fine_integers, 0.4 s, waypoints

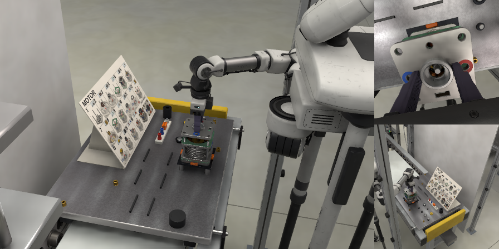R 512 -205 182, 0 0 -100, -8 -100 0, 47. Base. Camera 451 971 965, 7 -83 -56, -99 -11 3
51172,-20462,18173,31377,-1324,-28,4666,0,0,0

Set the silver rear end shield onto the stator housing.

51180,-20466,16200,31370,-1461,-28,3673,11,-2,1
